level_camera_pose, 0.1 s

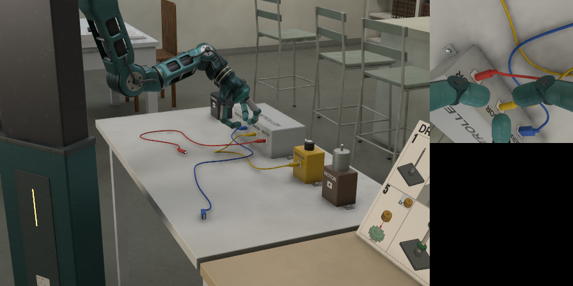R 92 577 1795, 32 94 14, -74 15 66, 24, tips 0 -21 137, 18 10 137, -18 10 136. Base. Camera 1538, 0 34 94, 100 0 0
R523644699532594514426515566024t500500500i500500500m500500500 B500500500

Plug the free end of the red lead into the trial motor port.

R523645699532594514426515566024
